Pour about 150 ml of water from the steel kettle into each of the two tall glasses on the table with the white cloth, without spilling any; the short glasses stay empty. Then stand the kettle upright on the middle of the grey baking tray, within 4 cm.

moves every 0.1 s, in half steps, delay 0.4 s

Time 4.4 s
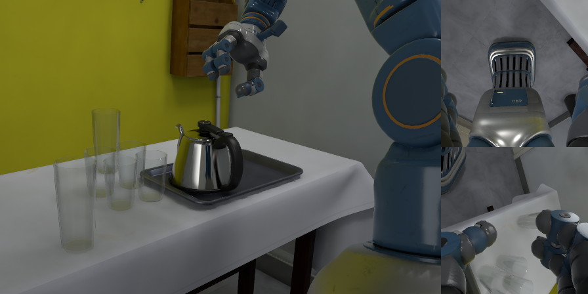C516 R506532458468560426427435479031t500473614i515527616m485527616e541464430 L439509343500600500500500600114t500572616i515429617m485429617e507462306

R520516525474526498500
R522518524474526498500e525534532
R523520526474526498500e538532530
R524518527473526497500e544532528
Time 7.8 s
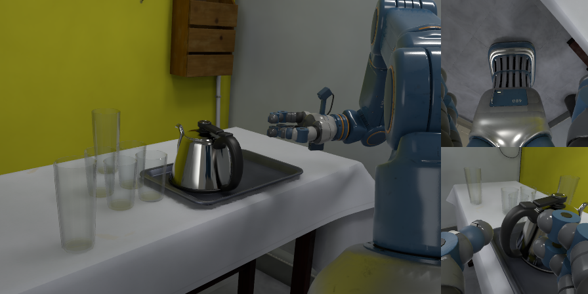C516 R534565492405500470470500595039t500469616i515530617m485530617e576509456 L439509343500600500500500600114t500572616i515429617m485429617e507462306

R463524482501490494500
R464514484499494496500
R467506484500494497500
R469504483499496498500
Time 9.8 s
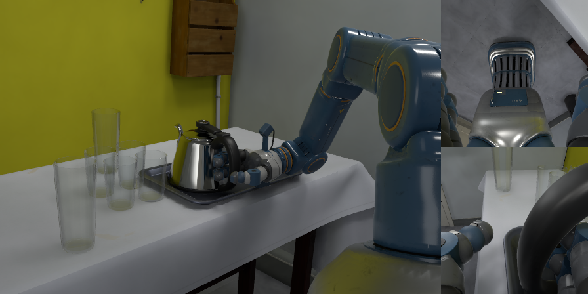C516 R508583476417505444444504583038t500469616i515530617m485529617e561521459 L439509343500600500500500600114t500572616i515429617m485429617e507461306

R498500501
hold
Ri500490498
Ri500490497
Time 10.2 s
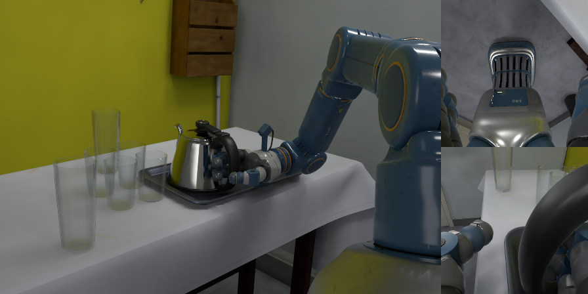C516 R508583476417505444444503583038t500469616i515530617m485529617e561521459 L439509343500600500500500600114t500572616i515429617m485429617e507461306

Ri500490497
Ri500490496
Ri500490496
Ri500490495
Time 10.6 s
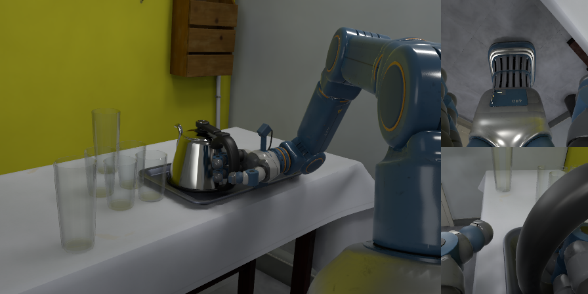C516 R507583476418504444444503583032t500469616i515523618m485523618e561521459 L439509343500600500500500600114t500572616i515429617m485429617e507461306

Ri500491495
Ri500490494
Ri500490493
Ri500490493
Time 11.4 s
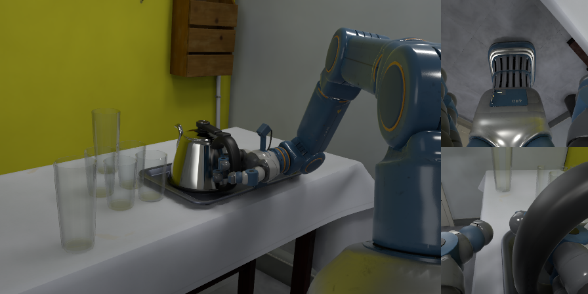C516 R507583476418504443443504582022t500469616i515504611m485522618e560521459 L439509343500600500500500600114t500572616i515429617m485429617e507461306

Rt500517490m500493500
Rt500516490i500489490
Rt500513491
Rt500512492
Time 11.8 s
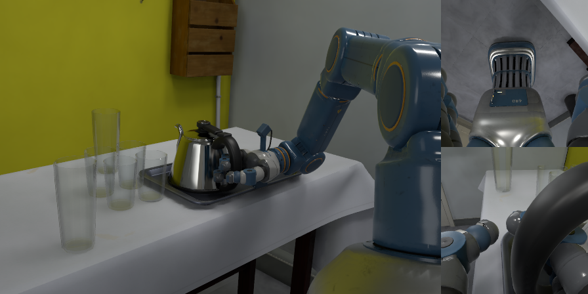C516 R507583476418505443444504582014t500475617i515503612m485520617e560521459 L439509343500600500500500600114t500572616i515429617m485429617e507461306

Rt500511492
Rt500511491i499491491
Rt500511491i499491491
Rt500510491
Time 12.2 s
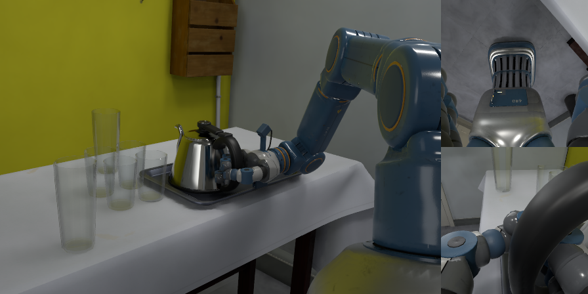C516 R507583476418505443443504582000t500491609i516500611m485515617e560521459 L439509343500600500500500600114t500572616i515429617m485429617e507461306

Rt500510491i499491492
Rt500510490i499491492
R503498500t500509490i497494497m500493499
Rt500504496i496491491
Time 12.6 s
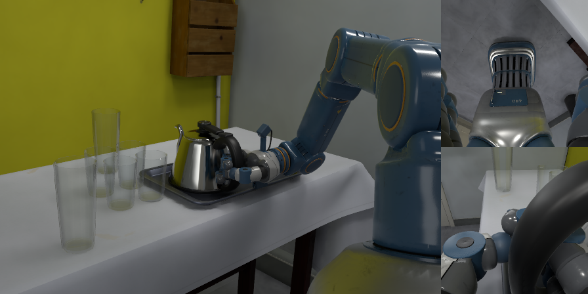C516 R507583476418504443443504582000t500499604i518499609m485513617e560521459 L439509343500600500500500600114t500572616i515429617m485429617e507461306

Rt500503496m500488492
Rt500507489i496491490m500488492
Rt500506491m501488492
Rt500504494m502489491
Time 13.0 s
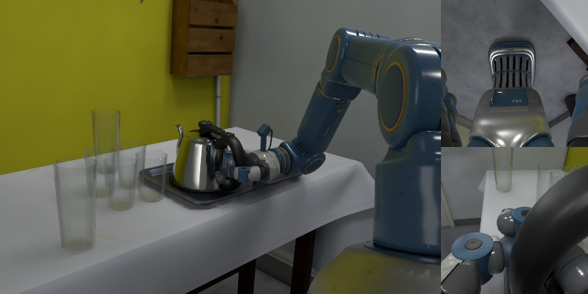C516 R507583476418504443443504582000t500507598i519496606m485513617e561521459 L439509343500600500500500600114t500572616i515429617m485429617e507461306

Ri496492491m502489490
Rm502489490
Rt500503496
Rm503491492
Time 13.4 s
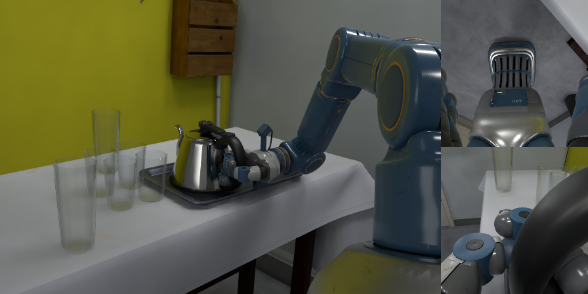C516 R507583476418504443444504582000t500508597i519494604m483505613e561521459 L439509343500600500500500600114t500572616i515429617m485429617e507461306

Rm503491492
hold
Rm503491492
Ri496494497m503494497
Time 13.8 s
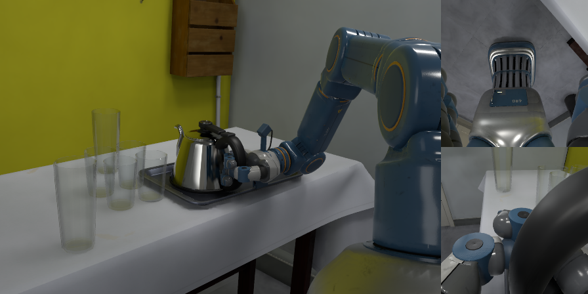C516 R507583476418504443444504582000t500507596i519493604m482500609e561521459 L439509343500600500500500600114t500572616i515429617m485429617e507461306

Ri496492491m503491492
hold
Ri496491489m503490490
hold
hold
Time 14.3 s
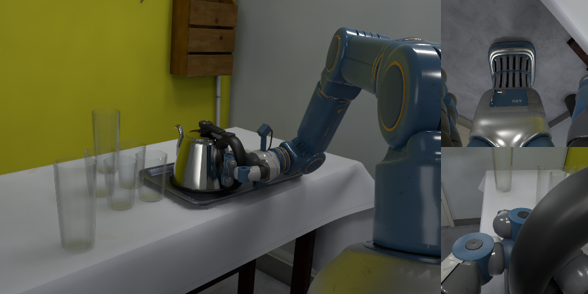C516 R507583476418504443444504582000t500507597i519493604m482499609e561521459 L439509343500600500500500600114t500572616i515429617m485429617e507461306

Rm503491491
hold
Rm503491491
hold
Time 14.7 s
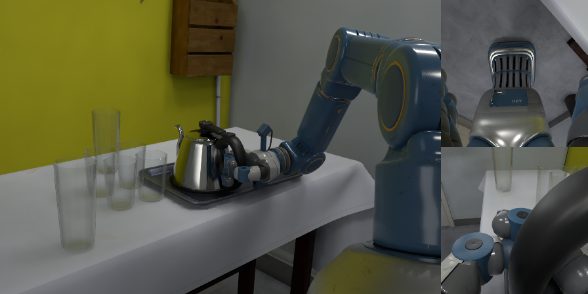C516 R507583476418504443444504582000t500507596i519493604m482498608e561521459 L439509343500600500500500600114t500572616i515429617m485429617e507461306

hold
R501498502501500502500m503491491
R500498500505500504500
R498498501509502506500
R497498502513504508500
R494498502516504513500i493492488m503491491
R491496501520504515500
R490496500520504515500
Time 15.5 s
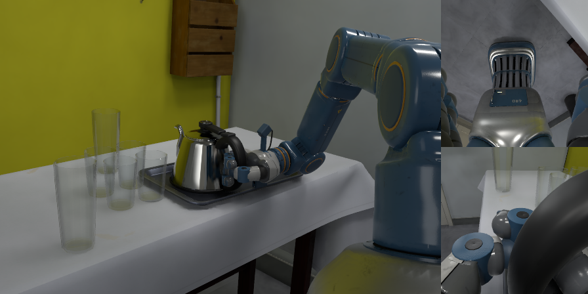C516 R507583476418504444444500583000t500507596i519493604m482497607e561521459 L439509343500600500500500600114t500572616i515429617m485429617e507461306

R490496500520504515500
R491498501520504515500m503491491
R492498503520504515500
R491496501520504515500
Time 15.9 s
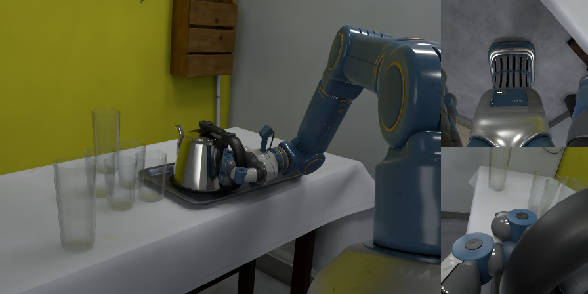C516 R505583477415504447447484583000t500507596i518492602m482496606e561520459 L439509343500600500500500600114t500572616i515429617m485429617e507461306

R488496501520504515500m503491491
R490496500518504512500m504491490
R493492500516504509500m506491489
R496480501513502508500m507491488
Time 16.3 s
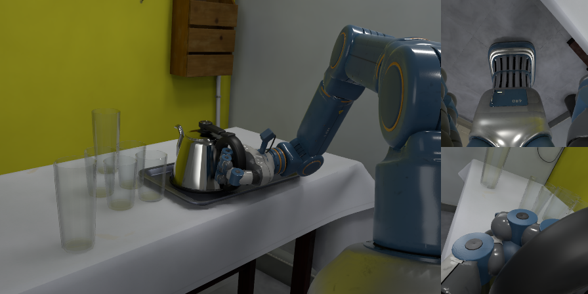C516 R503583477414502450452466581000t500507596i518492602m481495605e562520458 L439509343500600500500500600114t500572616i515429617m485429617e507461306

R496466501t500506494
R499446498508500504500t500508492m507491488
R500430497t500508493
R504414495508498501500
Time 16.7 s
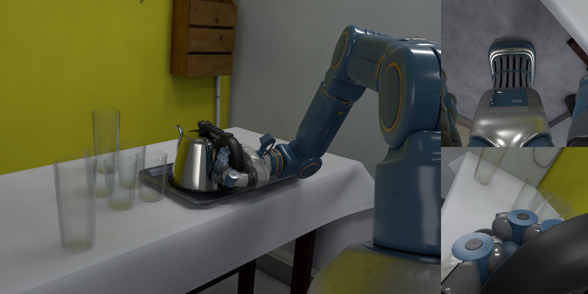C516 R502582477412500452458454578000t500507596i518493602m482492604e563520458 L439509343500600500500500600114t500572616i515429617m485429617e507461306

R503408491507496500500
R504410485507494500500t500503495
R507420478507492503500t500504491
R512436468507488503500t500505488
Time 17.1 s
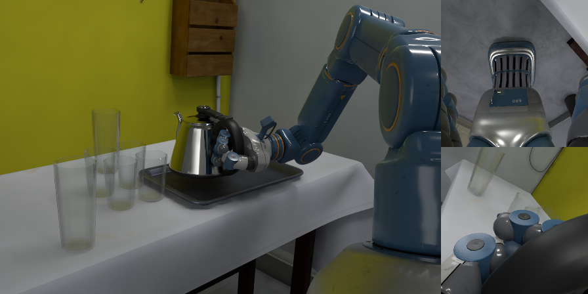C516 R501571477412499452458454578000t500509596i517494603m482492604e564512458 L439509343500600500500500600114t500572616i515429617m485429617e507461306

R515454455508482501500t500507485
R520472437509476503500
R525486424508472504500t500508488i495492490
R528494417508470504500
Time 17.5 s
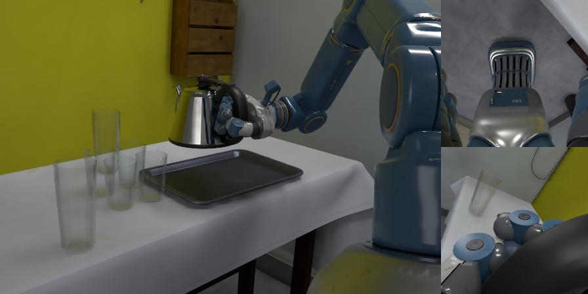C516 R502554473414500448454456577000t500508595i517494602m482492604e564496454 L439509343500600500500500600114t500572616i515429617m485429617e507461306

R529496416508468504500
R525494417508468504500
R523494421508466504500
R519496426509466506500
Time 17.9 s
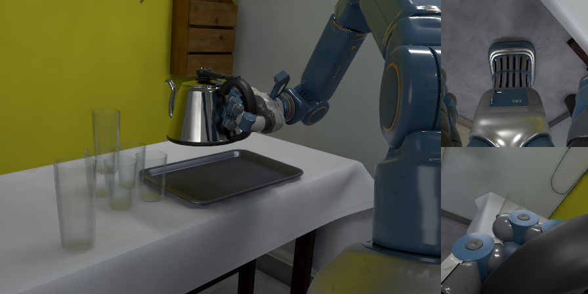C516 R507550459425500434441457568000t500508594i517493602m482492603e564489451 L439509343500600500500500600114t500572616i515429617m485429617e507461306

R515496434507466507500
R509496440507466507500
R507496444507466507500
R506496449507468507500
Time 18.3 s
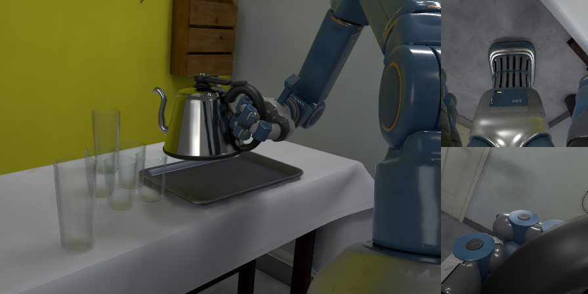C516 R512549441443500418426457551000t500508594i517493602m482492603e562484449 L439509343500600500500500600114t500572616i515429617m485429617e507461306

R504496453505470507500
R501496460505476507500
R494496467506480505500 L502498499
R483500475507486503500
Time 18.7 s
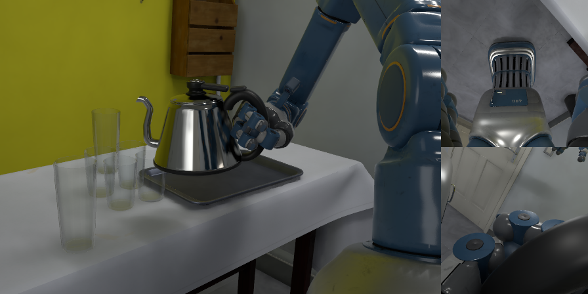C516 R514549428465499406416456531000t500508594i517493602m482492603e558483448 L439509343500600500500500600114t500572616i515429617m485429617e507461306

R473504482506490501500
R475502488506494501500
R483498493505498504500
R493496497505500507500
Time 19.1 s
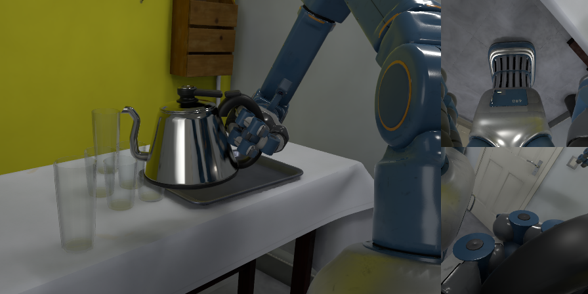C516 R513550420482500402411458516000t500508594i517493602m482492603e553483448 L439509343500600500500500600114t500572616i515429617m485429617e507461306

hold
R502494499505500511500
hold
R502494499506500513500
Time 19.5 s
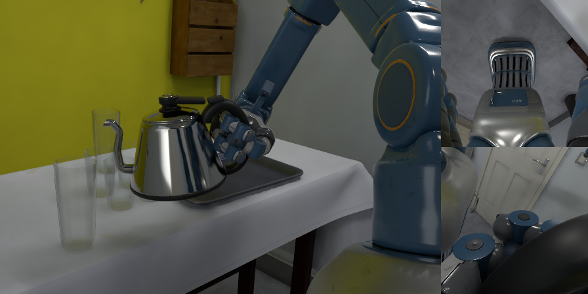C516 R508551418486501401408462512000t500508594i517493602m482492603e548484448 L439509343500600500500500600114t500572616i515429617m485429617e507461306

hold
hold
R502494499502500510500
hold
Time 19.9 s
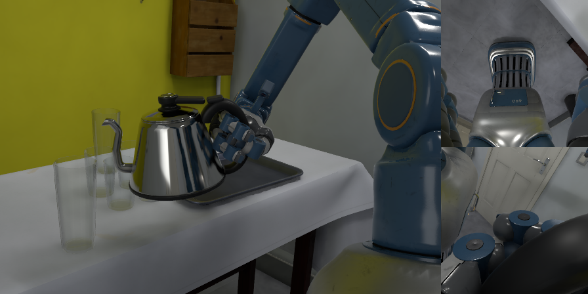C516 R508551418487502401409461512000t500508594i517493602m482492603e548484448 L439509343500600500500500600114t500572616i515429617m485429617e507461306

R499496498
R497498500
R493500500503500505500
R489502498503502500500
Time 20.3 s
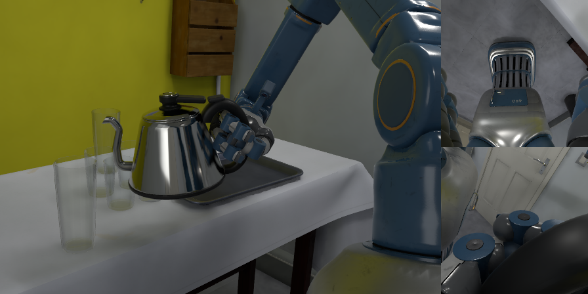C516 R508551418486502401409460511000t500508594i517493602m482492603e549484448 L439509343500600500500500600114t500572616i515429617m485429617e507461306

R486504498503502500500
R484506499503500500500
R486504500503500500500
R492502499
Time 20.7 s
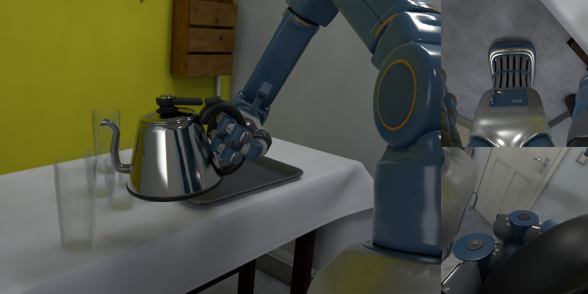C516 R507552418486502401408462512000t500508594i517493602m482492603e548485448 L439509343500600500500500600114t500572616i515429617m485429617e507461306

R497496500503502505500
R500490500
R500484500505500504500
R500480497506500501500
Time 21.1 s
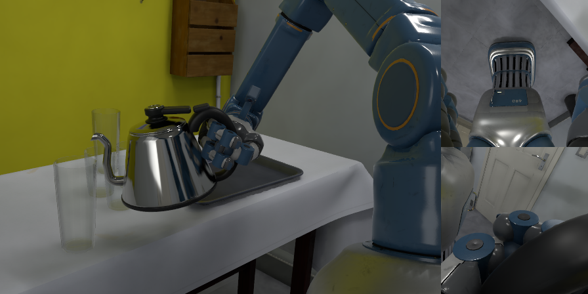C516 R503554418486502401406468512000t500508594i517493602m482492603e546487449 L439509343500600500500500600114t500572616i515429617m485429617e507461306

R500476497504500499500
R500474500503500498500
R498472501504500495500
R497470500505500494500
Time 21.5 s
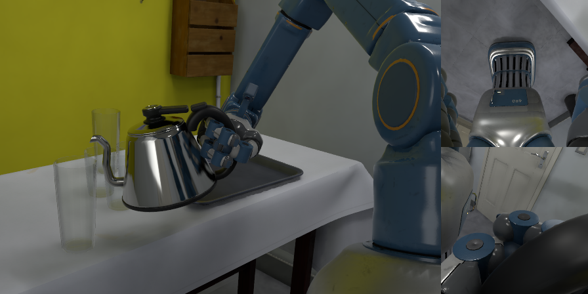C516 R503553418486503401405471513000t500508594i517493602m482492603e545486449 L439509343500600500500500600114t500572616i515429617m485429617e507461306

R498468497505500494500
R496468498505500494500
R497470500505500497500
R497474500505500497500
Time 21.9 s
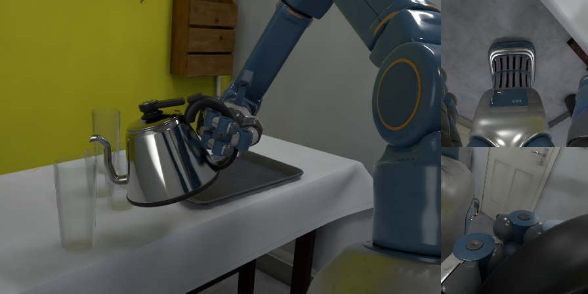C516 R502548418486505401403480513000t500508594i517493602m482492603e545482446 L439509343500600500500500600114t500572616i515429617m485429617e507461306

R497480500504500499500
R497484500504500502500
R499486498504500502500
R500488500
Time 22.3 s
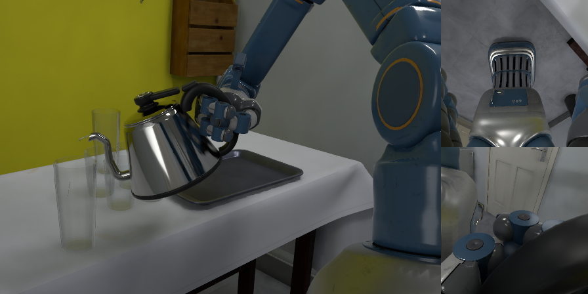C516 R502543418487507401401489512000t500508594i517493602m482492603e545477443 L439509343500600500500500600114t500572616i515429617m485429617e507461306

R500490500
R500490500505500507500
hold
R500492497503500505500
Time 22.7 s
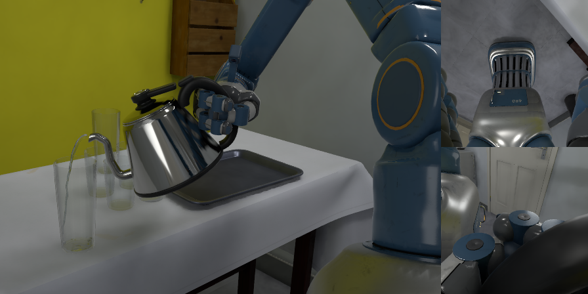C516 R501541418487509401401494512000t500508594i517493602m482492603e545475441 L439509343500600500500500600114t500572616i515429617m485429617e507461306

hold
hold
hold
R500492500505500507500
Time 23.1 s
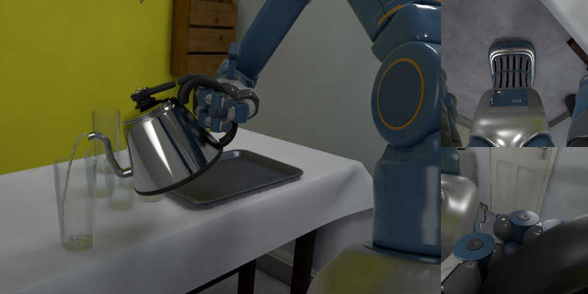C516 R501540418487509401401495512000t500508594i517493602m482492603e545474441 L439509343500600500500500600114t500572616i515429617m485429617e507461306

hold
hold
hold
R502492499
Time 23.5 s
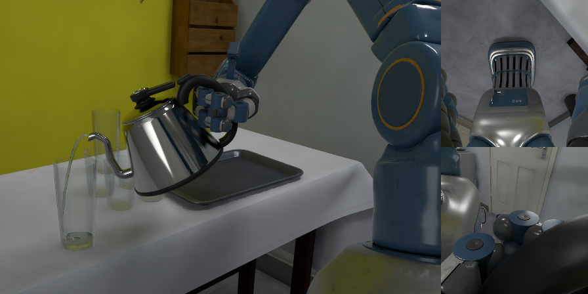C516 R501540418487509401401496512000t500508594i517493602m482492603e545474441 L439509343500600500500500600114t500572616i515429617m485429617e507461306

R502492499503500505500
hold
hold
R500494500
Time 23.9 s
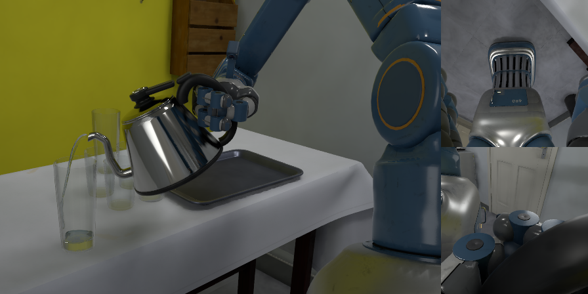C516 R500539418487509401401496512000t500508594i517493602m482492603e545474441 L439509343500600500500500600114t500572616i515429617m485429617e507461306

hold
hold
R502492499505500507500
hold
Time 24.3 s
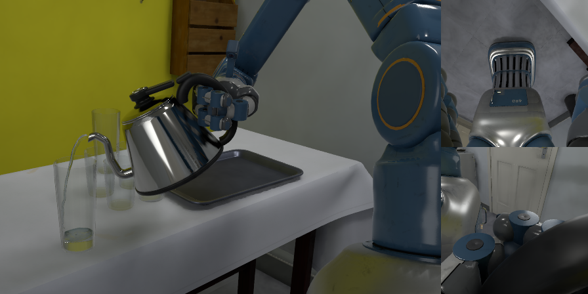C516 R500539418488509401401497512000t500508594i517493602m482492603e545474440 L439509343500600500500500600114t500572616i515429617m485429617e507461306

hold
hold
R500494500503500505500
hold
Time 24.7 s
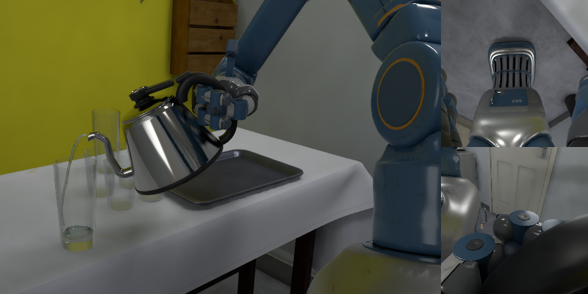C516 R500539418488509401401497512000t500508594i517493602m482492603e545474440 L439509343500600500500500600114t500572616i515429617m485429617e507461306

hold
R502492499
hold
hold
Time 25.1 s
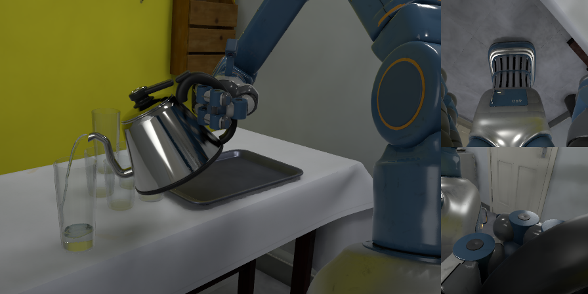C516 R500539418488509401401498512000t500508594i517493602m482492603e545473440 L439509343500600500500500600114t500572616i515429617m485429617e507461306

R500494500
hold
hold
R502494499503500505500
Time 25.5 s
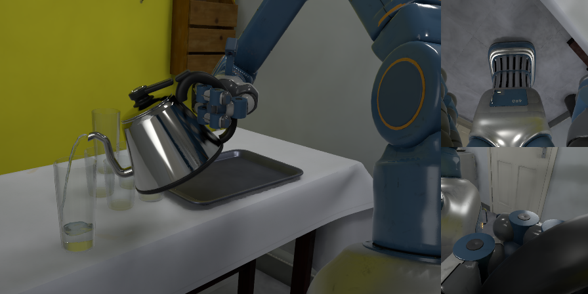C516 R500538418488509401401498512000t500508594i517493602m482492603e545473440 L439509343500600500500500600114t500572616i515429617m485429617e507461306

hold
R502492499
hold
R500494500505500507500
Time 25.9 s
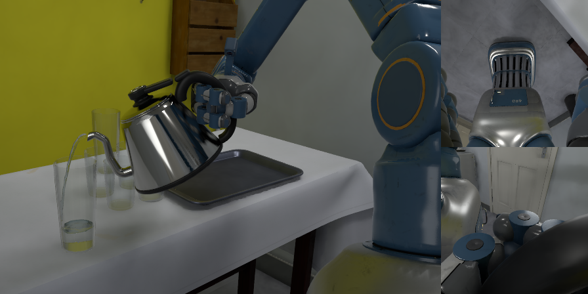C516 R500538418488509401401498512000t500508594i517493602m482492603e544473440 L439509343500600500500500600114t500572616i515429617m485429617e507461306

hold
R502494499
hold
R502492499503500505500
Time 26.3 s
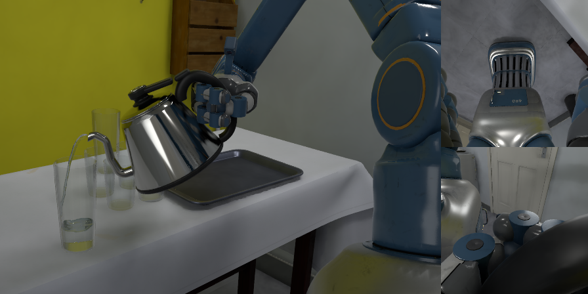C516 R500538418488509401401499512000t500508594i517493602m482492603e544473440 L439509343500600500500500600114t500572616i515429617m485429617e507461306

hold
hold
hold
hold
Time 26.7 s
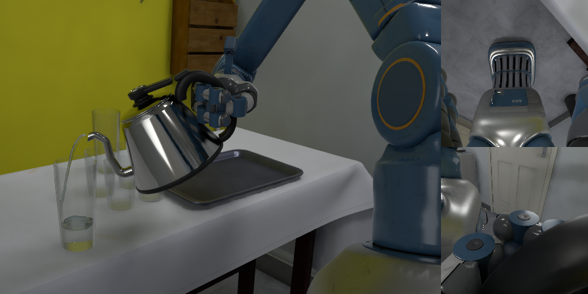C516 R500538418488510401401499512000t500508594i517493602m482492603e544473440 L439509343500600500500500600114t500572616i515429617m485429617e507461306

hold
R500492500503500505500
hold
hold
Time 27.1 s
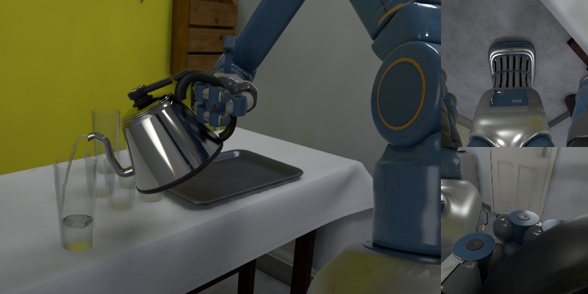C516 R500538418488510401401500512000t500508594i517493602m482492603e544473440 L439509343500600500500500600114t500572616i515429617m485429617e507461306

R502494499505500507500
hold
hold
hold
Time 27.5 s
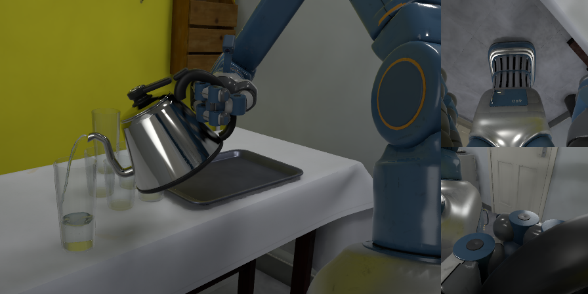C516 R500537418488510401401501512000t500508594i517493602m482492603e544473440 L439509343500600500500500600114t500572616i515429617m485429617e507461306

hold
R502492499
R502492499503500505500
hold
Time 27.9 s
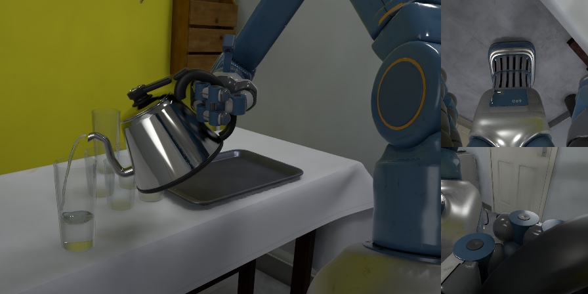C516 R500537418488510401401501512000t500508594i517493602m482492603e544472439 L439509343500600500500500600114t500572616i515429617m485429617e507461306

hold
hold
hold
hold
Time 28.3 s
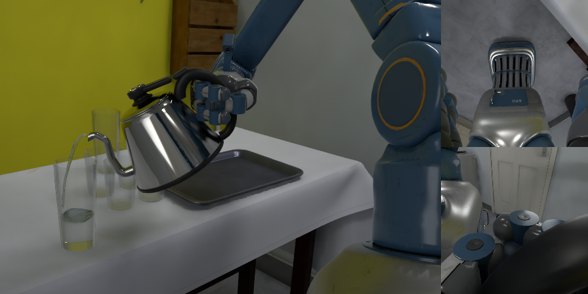C516 R500537418488510401401501512000t500508594i517493602m482492603e544472439 L439509343500600500500500600114t500572616i515429617m485429617e507461306

R502494499
hold
hold
R502494499
